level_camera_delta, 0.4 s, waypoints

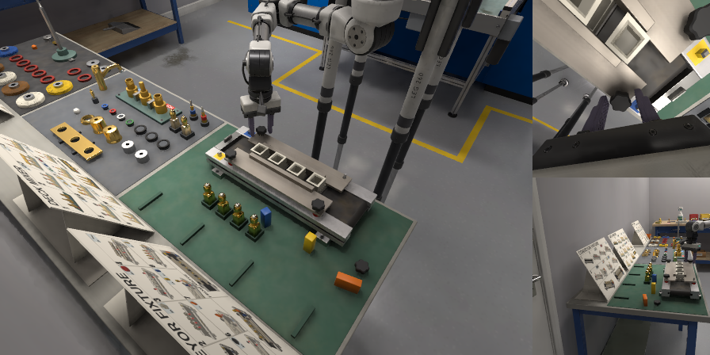R -17 616 783, 0 100 0, -96 0 -28, 46. Base. Camera 715, 0 73 69, 100 0 0

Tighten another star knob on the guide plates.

R500500500500399500499 B500500500
